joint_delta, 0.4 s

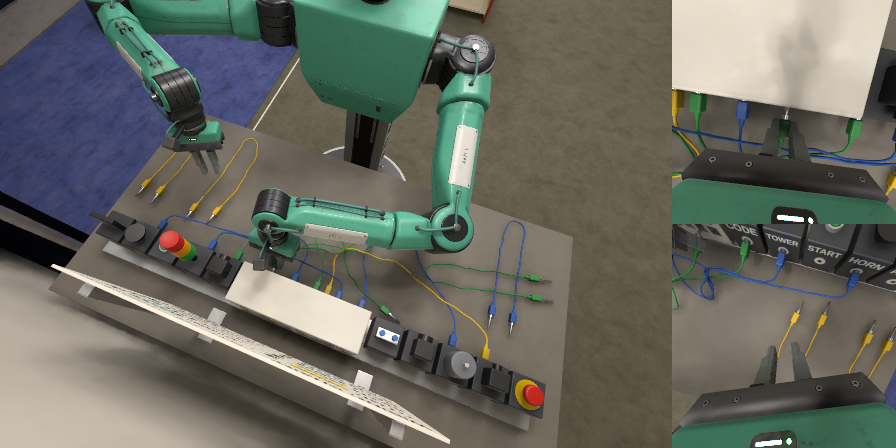R joints 97 67 -89 129 88 -82 37, 483 -268 156, 23 12 -97, 44 -90 -1, 21. L joints 75 13 -77 90 61 -95 72, 626 -27 59, 26 0 -97, 0 -100 0, 14. Torso joints 566. Base. Camera 784 187 819, -38 -13 -91, -37 93 2

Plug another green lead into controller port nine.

R499499499497500501498500 L504490502460497513473486 B500500500
